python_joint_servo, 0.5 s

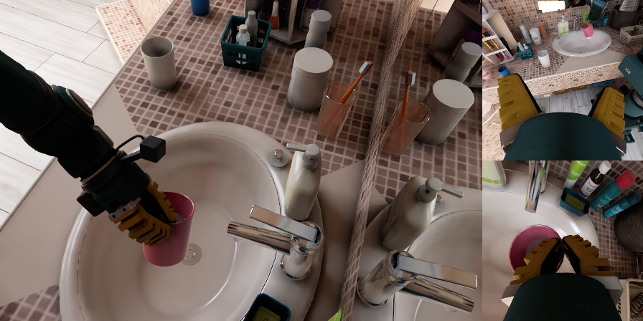R joints 44 10 -4 138 72 -50 114, 226 -564 146, -19 -70 -69, -87 -20 45, 1. L joints 1 32 0 94 49 74 45, 550 47 313, -14 -91 -38, -94 24 -23, 87. Torso joints 94. Camera 49 -728 640, 54 16 -83, 32 -95 3
right.servo_j([0.776, 0.166, -0.076, 2.413, 1.254, -0.877, 1.984])
right.gripper.move(0.001)
left.servo_j([0.009, 0.558, -0.001, 1.647, 0.861, 1.290, 0.781])
left.gripper.move(0.087)
torso.move(0.094)

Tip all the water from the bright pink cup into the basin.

right.servo_j([0.753, 0.174, -0.081, 2.390, 1.316, -0.936, 1.797])
right.gripper.move(0.000)
